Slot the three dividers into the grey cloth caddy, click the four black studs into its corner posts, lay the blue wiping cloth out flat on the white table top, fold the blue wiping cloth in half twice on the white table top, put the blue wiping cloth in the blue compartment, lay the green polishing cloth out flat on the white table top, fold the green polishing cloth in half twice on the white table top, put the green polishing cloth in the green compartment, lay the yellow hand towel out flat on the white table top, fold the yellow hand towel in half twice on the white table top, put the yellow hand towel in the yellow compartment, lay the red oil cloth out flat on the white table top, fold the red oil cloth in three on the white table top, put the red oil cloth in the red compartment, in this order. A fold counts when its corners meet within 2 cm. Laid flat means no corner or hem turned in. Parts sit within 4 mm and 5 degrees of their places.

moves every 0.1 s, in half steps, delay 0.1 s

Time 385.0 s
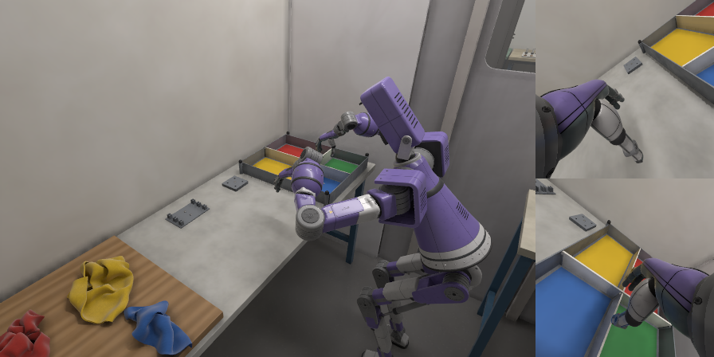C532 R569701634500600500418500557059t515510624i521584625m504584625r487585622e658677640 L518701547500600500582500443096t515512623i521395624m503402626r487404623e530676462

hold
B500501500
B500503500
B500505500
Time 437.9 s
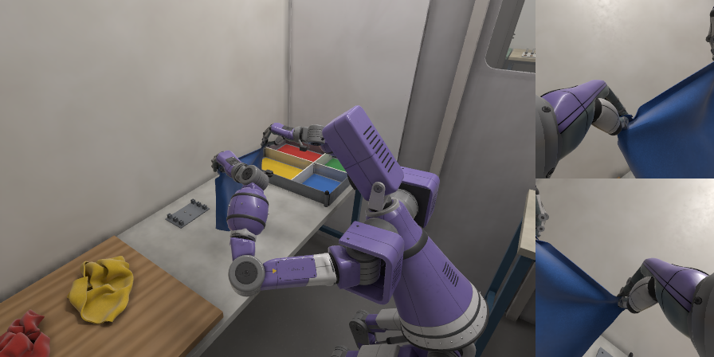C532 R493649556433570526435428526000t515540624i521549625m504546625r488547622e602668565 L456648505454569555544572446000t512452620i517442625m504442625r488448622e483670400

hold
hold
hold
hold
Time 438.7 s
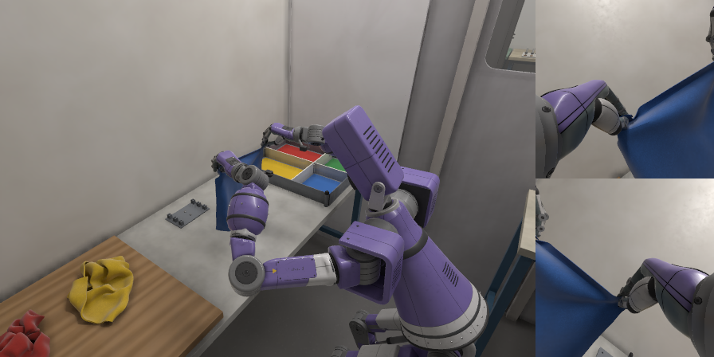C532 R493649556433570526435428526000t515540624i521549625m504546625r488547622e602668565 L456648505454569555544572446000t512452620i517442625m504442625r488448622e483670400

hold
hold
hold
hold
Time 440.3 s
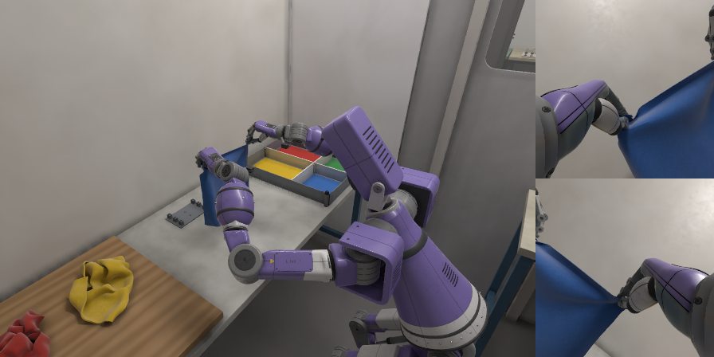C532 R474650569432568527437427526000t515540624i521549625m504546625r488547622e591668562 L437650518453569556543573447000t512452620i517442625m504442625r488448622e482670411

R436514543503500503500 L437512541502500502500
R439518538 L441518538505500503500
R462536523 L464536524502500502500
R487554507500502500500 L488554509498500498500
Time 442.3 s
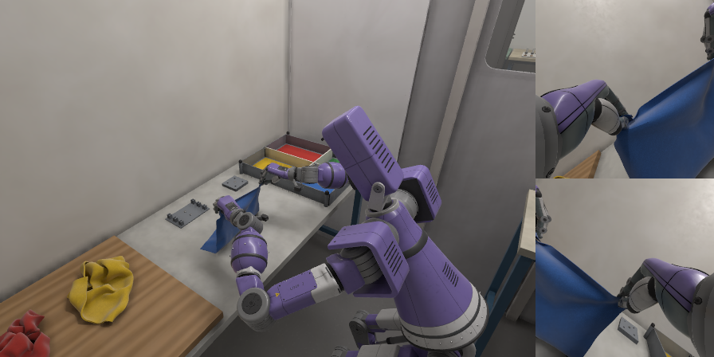C532 R489698558435572524433431525000t515540624i521550625m504546625r488547622e607695561 L453698507458572554544569443000t512452620i517442625m504442625r488448622e489697394

R541544470 L541546472498500498500
R542548470500498498500 L541546472497500497500e515512466
R541548472500498498500 L539540473498502498500
R541548472497498497500 L539540473498502498500
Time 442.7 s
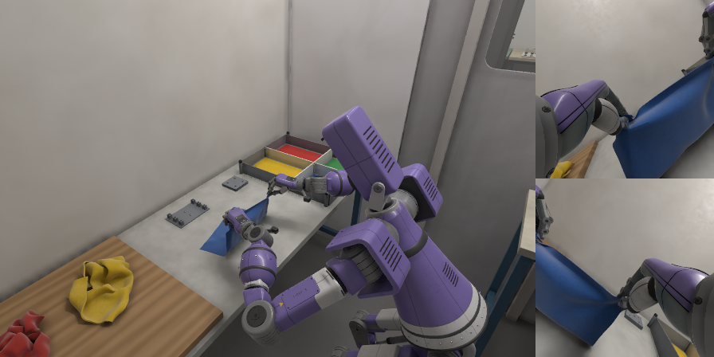C532 R498708551436573523431432525000t515540624i521550625m504546625r488547622e616699560 L462708501459574554545568442000t512452620i517442625m504442625r488448622e493701386

R541546472 L537544473498502498500
R541546470499498496500 L537546473498502498500
R539540473m502489493 L539542473497502497500
R537536473499498496500e532500495 L539538473495502497500
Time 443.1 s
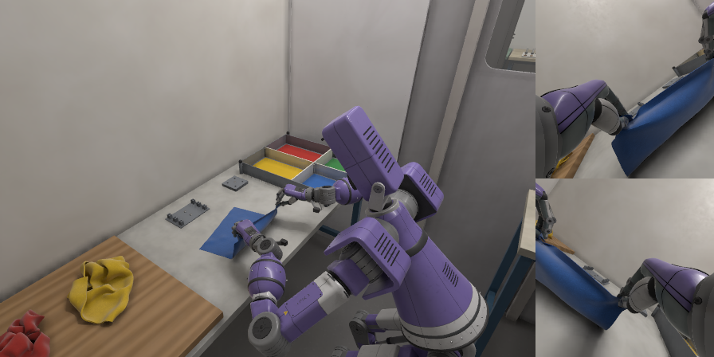C532 R508717545437575522429434525000t515540624i521550625m504546625r488547622e624703558 L470718495460575553545566440000t512452620i517442625m504442625r488448622e497704379

R539532473499498494500 L537534473495502497500
R539530475499498494500 L535532474495502497500
R540530477497498495500 L535530474495502497500
R538528479497496495500 L535528474495502497500
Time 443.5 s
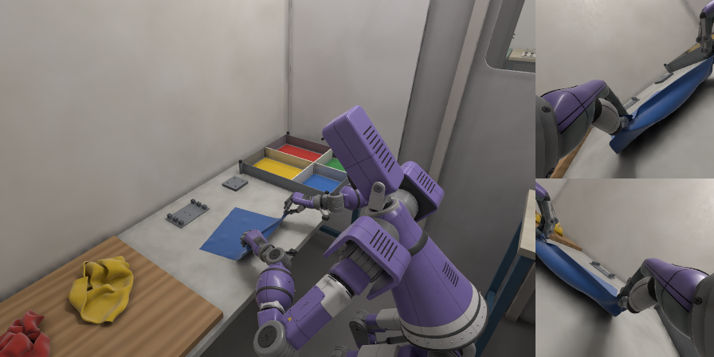C532 R516725539440577520427436524000t515540624i522550625m503546625r488547622e631703557 L479725489463577551545563437000t512452620i517442625m504442625r488448622e502705373

R529524483499498494500 L530522479495502497500
R519518485 L521516485495502497500
R510508492500498498500 L511510493
R503504497500498498500
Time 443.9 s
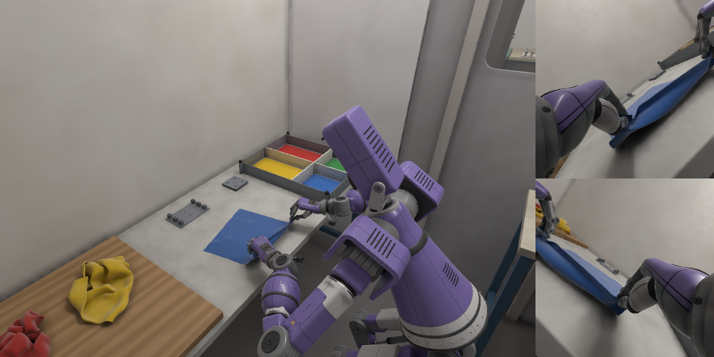C532 R522729535442579518425439524000t515541624i522550625m503547625r488547622e636703556 L484730485465580549545561435000t512452620i517442625m504442625r488448622e504705369

hold
R500500500
hold
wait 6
R492486508 L489486505e489490505
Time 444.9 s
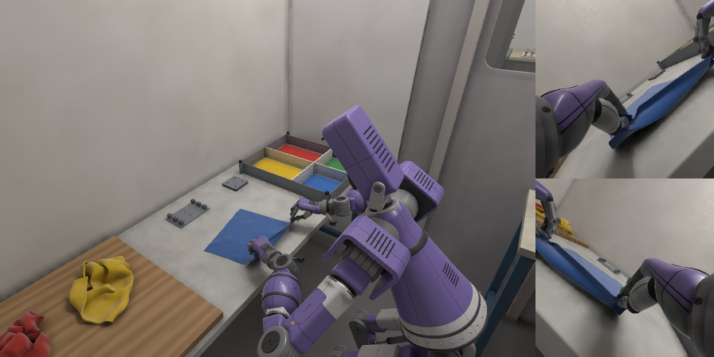C532 R522729535442579518424439524000t515541624i522550625m503547625r488547622e636703556 L485730485465580549545560435000t512452620i517442625m504442625r488448622e504705369

R481468517501502504500 L478470513502498502500
R467452526501504506500 L466454522505496503500
R458440532504504507500e464486514 L458442530507496505500
R452436533504504507500 L454436531507496505500
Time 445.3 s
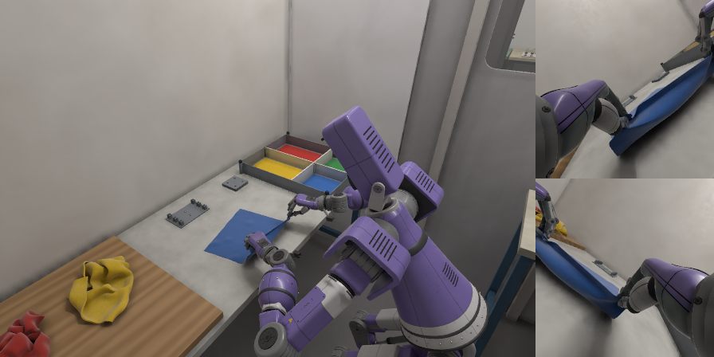C532 R518723538440578519426437525000t515541624i522550625m503547625r488547622e633702557 L480724488464578550546562436000t512452620i517442625m504442625r488448622e501704372

R451436536502504508500 L452434531505496505500
R450436534502504508500 L452436533505496505500e473484537
R452438533504502507500 L453438535507498505500
R454442531503502505500 L454440533505498505500
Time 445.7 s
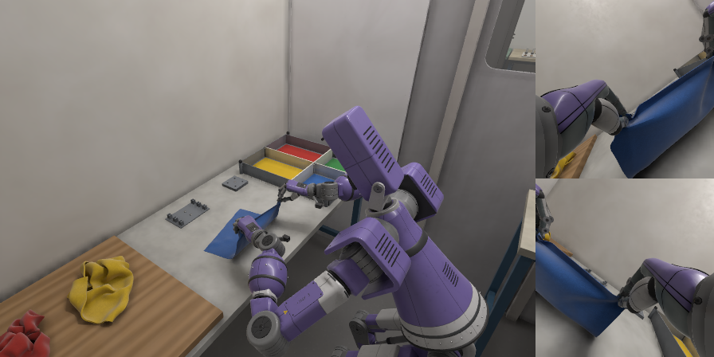C532 R507709546437574523430433526000t515540624i522550625m503546625r488547622e623700560 L470709495460575553545567441000t512452620i517442625m504442625r488448622e496701380

R453442529501502506500 L454440531505498505500
R453446529501502506500 L457444528505498505500
R454446531503500505500e459478507 L458442530505498505500
R456446532503500505500 L456444530505498503500e479476535
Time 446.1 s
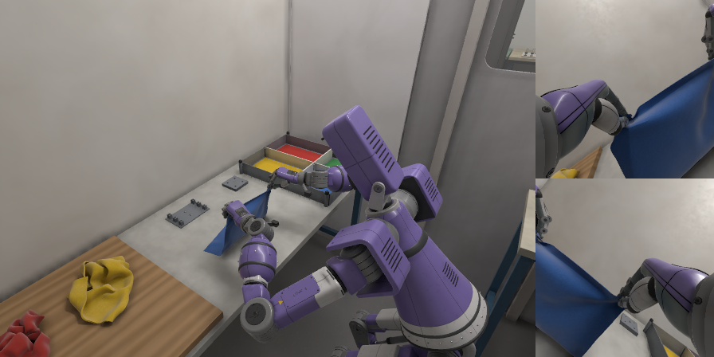C532 R496696553434571525433430525000t515540624i521550625m503546625r488547622e613697561 L460696502456571555544570444000t512452620i517442625m504442625r488448622e491698388

R456444532502502508500 L454446531505500503500
R456444532502502508500 L456446530505500503500
R454444533503502505500 L456444530505498505500
R456446530503502505500 L454442533505498505500
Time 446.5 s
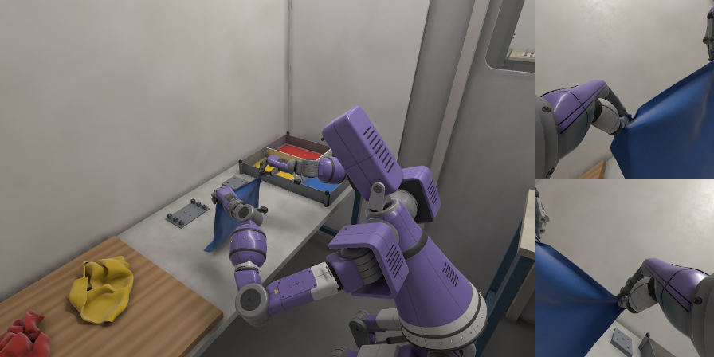C532 R486684560431568526437427525000t515540624i521550625m503546625r488547622e605692562 L450684509455568557542573446000t512452620i517442625m504442625r488448622e487693396

R457448528503500505500e461472499 L453444535505498505500
R458448530503500505500 L452446533505498503500
R458450530501502506500 L454450531505500503500
R458456530502502508500 L455456528505500505500e494470538
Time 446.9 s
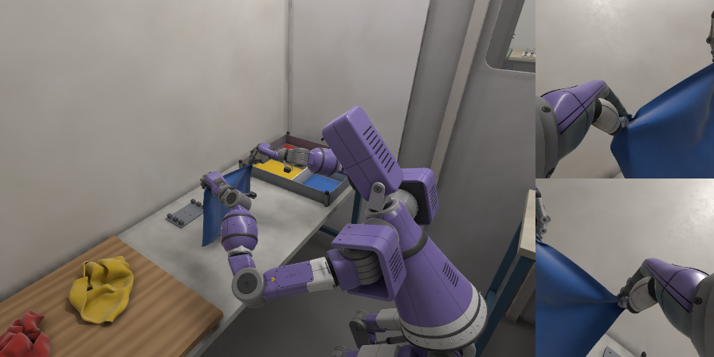C532 R476672567429565528439424523000t515540624i521550625m503546625r488547622e595685561 L439672516452565559541576449000t512452620i517442625m504442625r488448622e484687407

R458464530 L457464528505498505500
R461474527503500505500 L459474530505498505500
R464482524504500507500 L463484529505500503500
R465488526 L465488526505500503500
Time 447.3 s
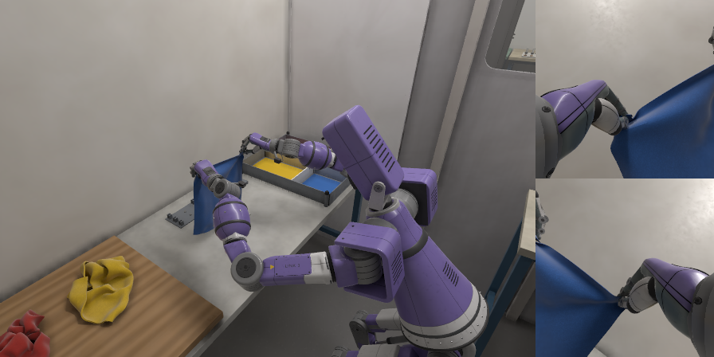C532 R467664573427562529443421523000t515540624i521550625m503546625r488547622e587681559 L429664523450562561539579452000t512452620i517442625m504442625r488448622e483682415

R465488526501500506500 L464492524505498505500
R467490526502500508500 L464494524505500505500
R467492526504502507500 L464494524505500503500
R466494524503502505500 L466494524505500503500
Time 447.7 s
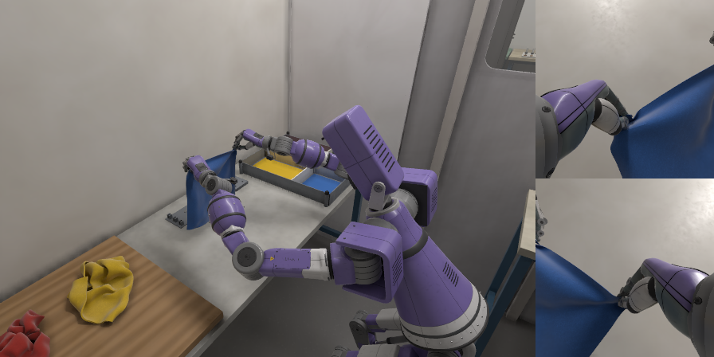C532 R459662579424558530446418522000t515540624i521549625m503546625r488547622e580679556 L421662529448558563537581455000t512452620i517442625m504442625r488448622e484679423

R468494523501500506500 L466494524505500503500
R474494520 L471496519503498503500
R479496515503500503500 L478494513503498503500
R490498508
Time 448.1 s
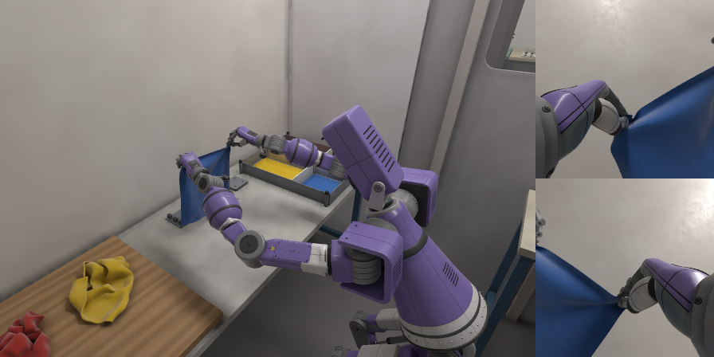C532 R452660584422555531449416521000t515540624i521549625m503546625r488547622e573676552 L414661534447555564535583457000t512452620i517442625m504442625r488448622e485675431

L496498501
hold
hold
hold
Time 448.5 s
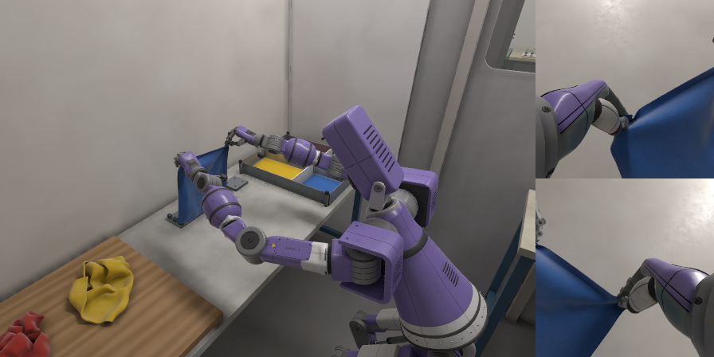C532 R451660585422554531450416520000t515540624i521549625m503546625r488547622e571675551 L413660535446554565534584458000t512452620i517442625m504442625r488448622e486674433

hold
R500498500
hold
hold
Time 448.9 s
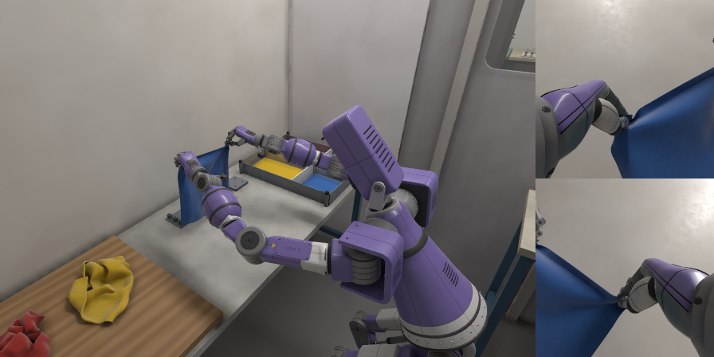C532 R451660585422554531450416520000t515540624i521549625m503546625r488547622e571675551 L413660535446554565534584458000t512452620i517442625m504442625r488448622e486674433

hold
R502508500 L502508498
R502516498498500498500 L503516495
R503522497 L505522493498500498500
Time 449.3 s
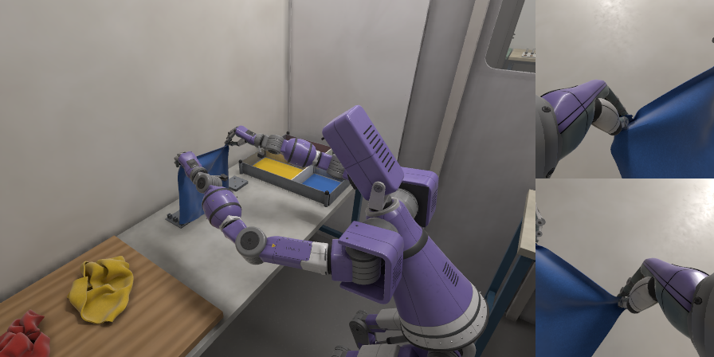C532 R451660585422554531450416520000t515540624i521549625m503546625r488547622e571676551 L413661535446554565534584458000t512452620i517442625m504442625r488448622e486675433

R505528497499500496500 L507526492497500497500
R507532496499500496500e512512508 L508530492497500497500
R507530496499500496500 L508530492498500498500
R507532496499500496500 L510532492498500498500
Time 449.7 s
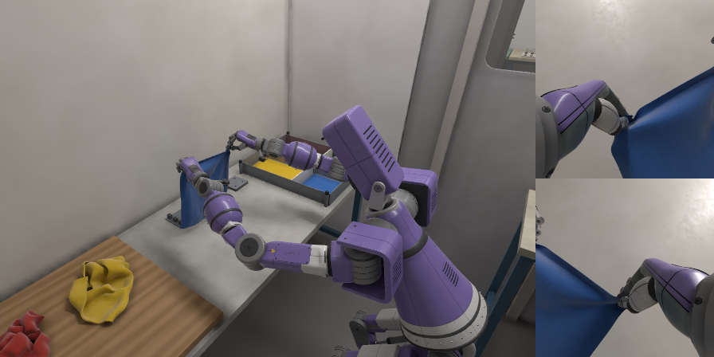C532 R452666584423556531448417521000t515540624i521549625m503546625r488547622e573679552 L415666533447556564536583457000t512452620i517442625m504442625r488448622e485679430

R509536494499500496500 L510534490495500497500e498516480
R516542488497500497500 L513540487495500497500
R521544485497500495500 L517546486495500497500
R525546484499500494500 L521550483495500495500
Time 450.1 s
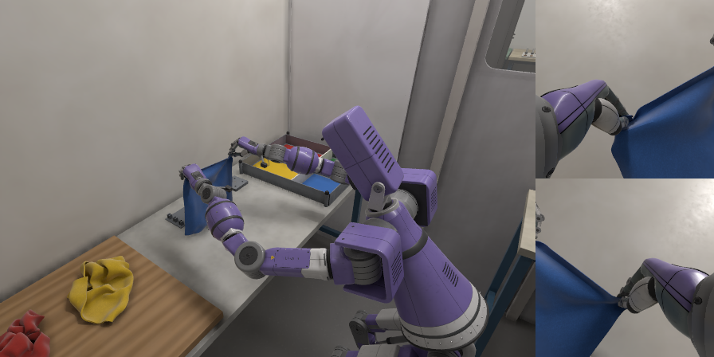C532 R454674582425559530446419522000t515540624i521549625m503546625r488547622e576684553 L417674531448559562537581454000t512452620i517442625m504442625r488448622e485684426

R527546482499500494500 L523548483495500495500
R529546481497500495500 L525548482495500497500
R527546482497500495500 L525546482495500497500
R527546482499500494500 L527542484495500495500
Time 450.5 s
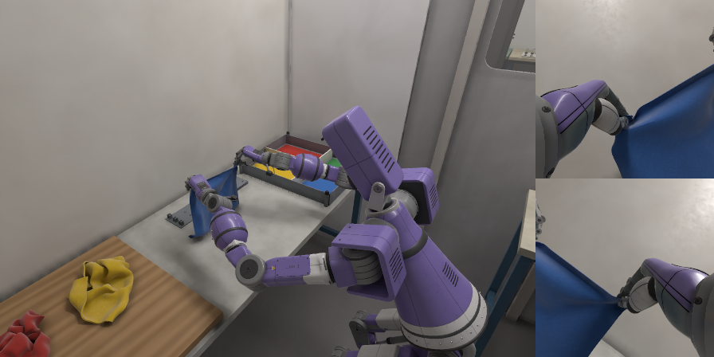C532 R460684578427562529442422523000t515540624i521550625m503546625r488547622e582691555 L422684527450563560540578452000t512452620i517442625m504442625r488448622e486692421

R529544481499500494500 L529540481495500495500
R535546474499500494500 L536544476495502497500
R540546469497498495500e543524507 L543546472495502497500e509528457
R548546467497498495500 L550546466495502497500
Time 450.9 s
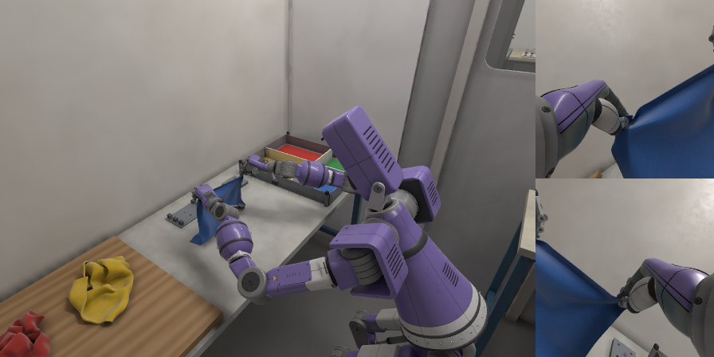C532 R467694574430565528439424525000t515540624i521550625m503546625r488547622e589698555 L429694523452566558541575449000t512452620i517442625m504442625r488448622e488699414

R552542468499498494500 L554542465495502497500
R551542464499498494500 L555542463495502495500
R551540462497498495500 L553542464
R553544464497496495500 L553544464495502497500
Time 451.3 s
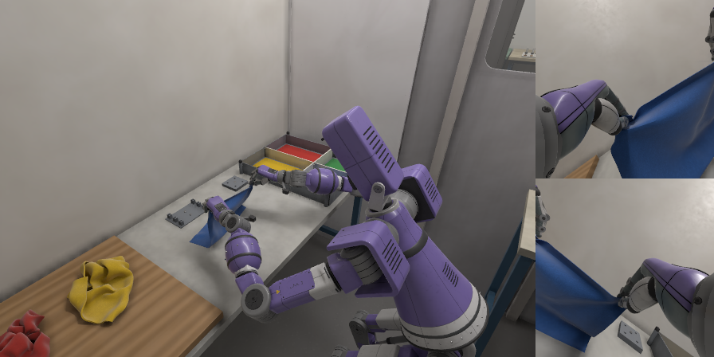C532 R478704566432569526436427525000t515541624i521550625m503546625r488547622e600704556 L441703515455569556543572446000t512452620i517442625m504442625r488448622e491705404

R556542465499496494500e553512500 L554542465495504497500e518514453
R555542463499498494500 L554542465495504495500
R555542461497498495500 L551544464
R555542461497498495500 L553544464495502497500
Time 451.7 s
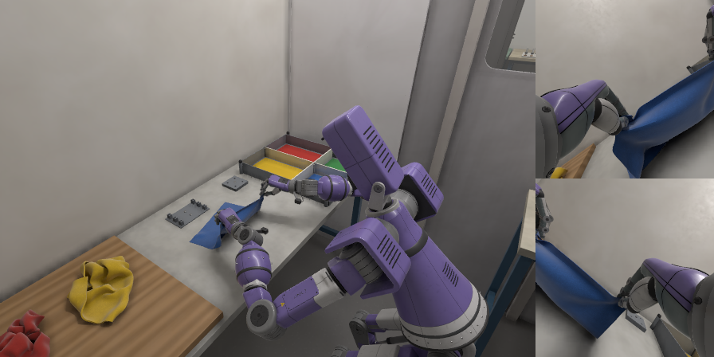C532 R490713558434572524433430525000t515541624i521550625m503546625r488547622e611708555 L453713507457572555544570443000t512452620i517442625m504442625r488448622e496710393

R553540464499498494500 L553540464495502497500
R553540464499498494500e546504496 L555536463495502495500
R551536464499498494500 L553532462495502495500
R546528467499498494500 L547526465495502497500e514494462
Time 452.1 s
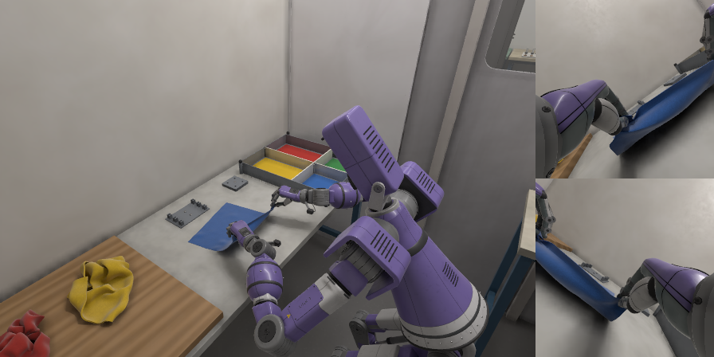C532 R502722549437574522430433525000t514541624i521550625m503547625r488547622e622711554 L465722499460575553545567440000t512452620i517442625m504442625r488448622e502713384

R544524470496498493500 L542524470493502495500
R543520472496496493500t506536480 L541522472493502495500
R545518473498496492500 L542520470495502495500
R544516470498498492500 L542518468493502495500
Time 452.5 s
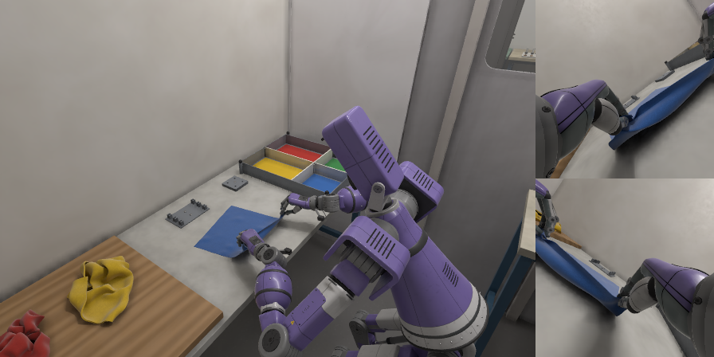C532 R513728542440578520426437525000t514541624i522550626m503547625r488547622e631711553 L475727492463578551545563437000t512452620i517442625m504442625r488448622e505713376

R540514469498498492500 L541516470493502495500
R533512474499498494500 L534516476495502497500
R523508483499498496500 L523512483498502498500
R512504491 L512506491498502498500
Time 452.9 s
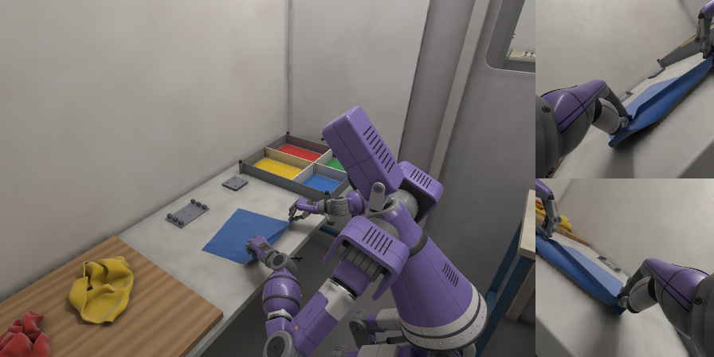C532 R521731536444581518423441524000t514541624i522550626m503547625r488547622e637709552 L484731485466581548546559434000t512452620i517442625m504442625r488448622e508711370

hold
hold
hold
R497500497500502500500 L493502497
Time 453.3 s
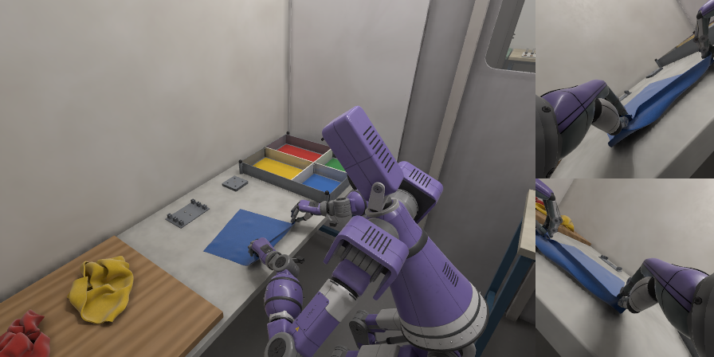C532 R523732535444581517422442524000t514541624i522550626m503547625r488547622e638709552 L485732484467581548546558433000t512452620i517442625m504442625r488448622e508711369

R492502492500504500500 L487502495
R488504484500504500500e478516495 L480502492500502500500
R485504481500506498500 L473500490500504500500
R483502481500508498500 L471500488500504500500
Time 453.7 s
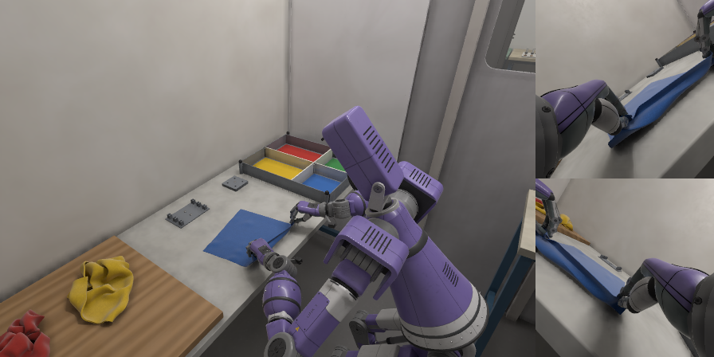C532 R522732533445581519423442526000t514541624i522550626m503547625r488547622e635711551 L483732483467581548546558433000t512452620i517442625m504442625r488448622e508709368

R483502481500506500500 L471502488500504500500
R485502481500506500500 L473502490500504500500
R487502480500508500500 L473502488500504500500
R485502479500508500500 L473502490500504500500
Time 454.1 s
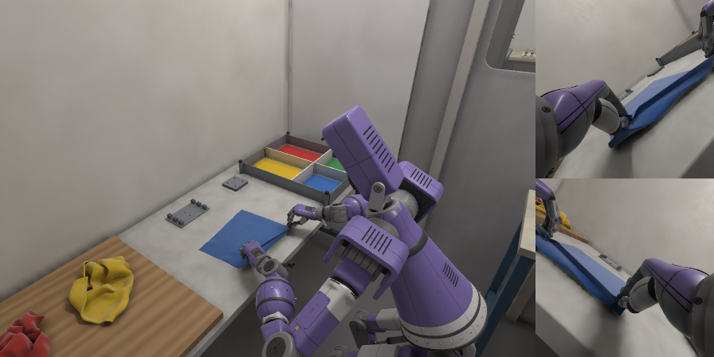C532 R518732529446581521424442530000t515541624i522550626m503547625r488547622e629718548 L477732481469581549544558431000t512452620i517442625m504442625r488448622e507705365

R485504479500506500500 L474502492500504500500
R487502478500506500500 L474502492500506500500
R487500478500506500500 L471502490
R488500482500506500500 L475500491500502500500
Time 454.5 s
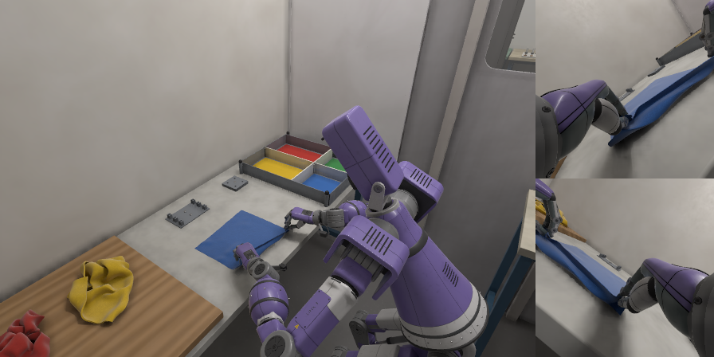C532 R515733524447581524426442534000t515541624i522550626m503547625r488547622e622724543 L471733479471581550541558430000t512452620i517442625m504442625r488448622e506701364

R491500488 L484500493500502500500
R496500493 L493500497
hold
hold
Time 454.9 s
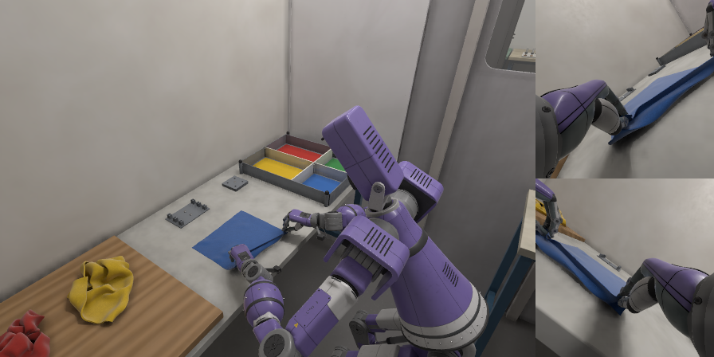C532 R513733521448581525427442536000t515541624i522550626m503547625r488547622e619727540 L467733478472581551540558429000t512452620i517442625m504442625r488448622e505699363

hold
R502500500t505532483i497478489m502491494r500501500 L500500498t506478489i503520492m501510496r500499500
R504502499t503520492i498487494m501497497r500503500 L502502498t505492497i503512496m501505498r500496500
Rt501500499i499504499m501509500r500507499 L503502495t502513503i502498500m500495500r500492499
R504500501500500498500t501499501i500503500m501507501r499508501 L505502493498500500500t501513504i501499500m500498500r500494500
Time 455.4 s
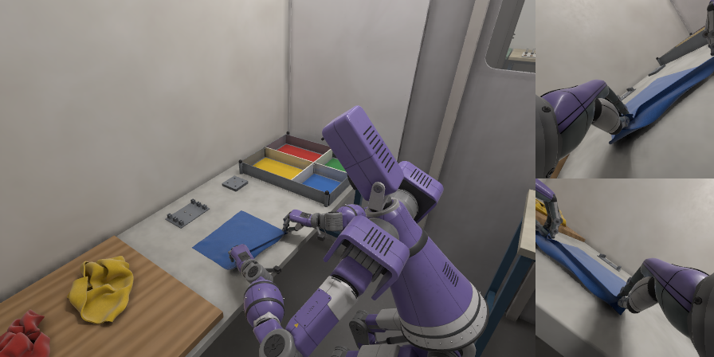C532 R514733521448581525427442536000t514541624i521551626m503548625r488549622e619727540 L468733477472581551540558429000t514453621i520441625m504443625r488445622e505699363

R512498499498498492500t501492501i500509500m501511500r500508500 L507502486493500497500t501520504i501493500m500492501r500491500
R520496498495496485500t501495501i500504499m501505500r500504500e498482521 L512500481488500492500t500510502i501496501m500498501r500496500
R524496497491494477500t500492500i500508499m501508500r500507500 L515498474481500490500t500509500i500493500m500493500r500492500
R527494494488490472500t500490500i500510500m500510500r500509500 L518498469477500487500t500506500i500495500m500494500r500494500
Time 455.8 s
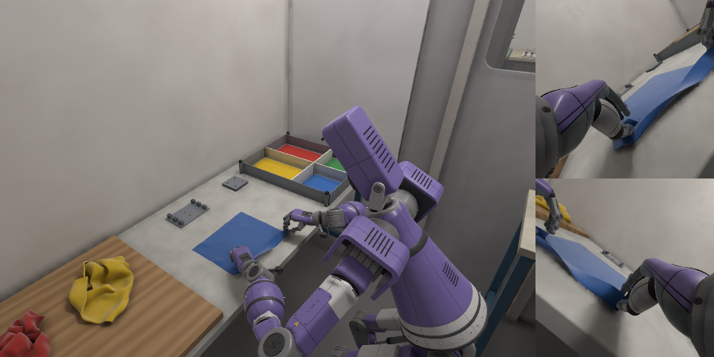C532 R517733521454586522422449536008t515535625i521559625m504558625r487557621e619725542 L470733474474585545542552426019t515470625i521436626m504437626r488437621e505695361

R529494493487490470500t500490500m500510500r500510500 L523498464474500485500t500504500m500495500
R530494495487490470500t500499500i500500501m500501500r500502500 L525496464474502485500t500501500i500499500m500499500r500499500
R526494498487490470500t500497500i500502500m500503500r500505500 L524492468474502485500t500501500i500499500m500499500r500499500
R523490501489490470500m500501500r500503500 L521486473474498485500t500502500i500498500r500498500
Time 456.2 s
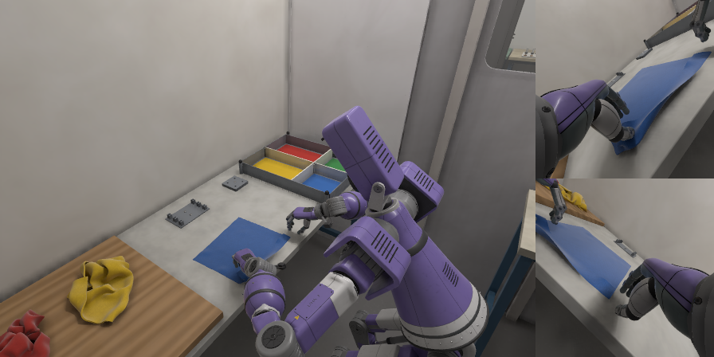C532 R524732519473596511410471533023t515528625i521566626m504566625r487566622e617720548 L475733466484595528546532417027t515474625i521432625m504432625r488431622e504685358

R517476511490498475500t500494500i500506500m500506500r500507500e473466525 L514474479479492486500t500504500i500496500m500496500r500496500
R511460520491504479500t500498500i500501500m500501500r500501500 L507460484483486487500t500502500i500498500m500498500r500498500
R504448528493508485500t500494500i500505500m500505500r500505500 L502450489485484489500t500505500i500495500m500495500r500495500
R499444531495510489500t500498500i500502500m500501500r500501500 L497442497485482489500t500502500i500498500m500498500r500498500e479494523
